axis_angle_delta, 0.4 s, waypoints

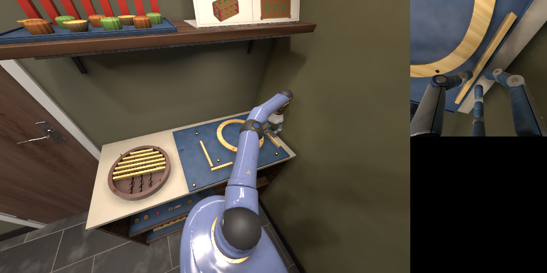R 481 -492 904, 0 -5 -100, 0 -100 5, 27, tips 0 -21 146, 19 11 146, -18 11 147. Base. Camera 15 124 1530, 65 -23 -73, -33 -94 0

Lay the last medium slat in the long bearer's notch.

position: -0.2 -0.1 -2.5; rotation: 0.33 0.94 0.01 0.5; gripper: 2.6; index: -0.1 0.0 0.0; middle: 0.0 0.0 0.0
base: 0.0 0.0 0.0
